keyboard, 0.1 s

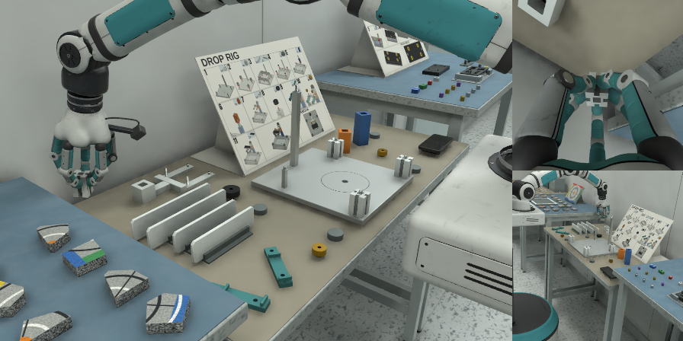R -335 384 795, -19 98 8, -81 -11 -58, 25, tips 0 -17 145, 14 -7 145, 11 16 146, -15 20 147, -19 -6 146. Base. Camera 471, 0 42 91, 100 0 0

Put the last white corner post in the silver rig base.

> d15 r6 w1 e1 x15
